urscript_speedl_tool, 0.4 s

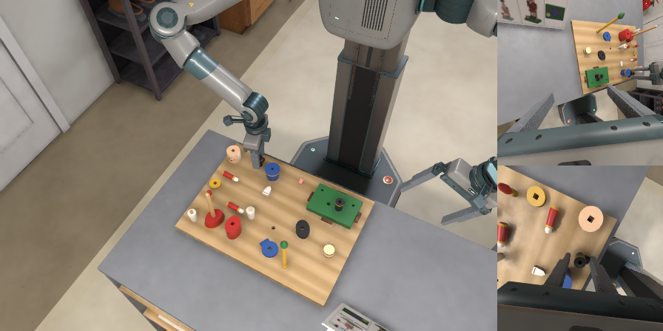R -57 1210 871, 0 100 0, 27 0 96, 47. L 377 1002 560, -44 88 19, -75 -47 46, 128. Base. Camera 2101, -6 82 57, 100 7 0

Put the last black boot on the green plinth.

speedl(in_tool([-0.001, 0.002, -0.001, 0.00, 0.00, 0.00]), a=5) # right
rq_move(241) # right
speedl(in_tool([0.000, 0.000, 0.000, 0.00, 0.00, 0.00]), a=5) # left
rq_move(0) # left
set_base([0.000, 0.000, 0.000])
